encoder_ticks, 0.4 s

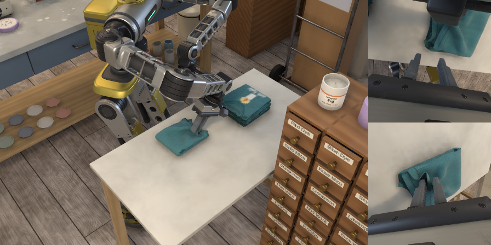R joints 89 28 -120 99 -83 89 103, 336 -194 48, -35 -39 -85, -45 -73 52, 16. L joints 90 1 -109 112 -104 60 -96, 268 -104 92, 1 -24 -97, -51 -84 20, 37. Torso joints 436. Base. Camera 643 -1244 1139, -23 68 -70, 95 30 -2
3057,2362,679,3175,1099,3060,3220,16,3071,2060,811,3318,865,2732,952,37,436,0,0,2048

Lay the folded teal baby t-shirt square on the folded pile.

3059,2348,694,3161,1108,3060,3216,20,3071,2060,811,3318,865,2732,952,37,436,0,0,2048
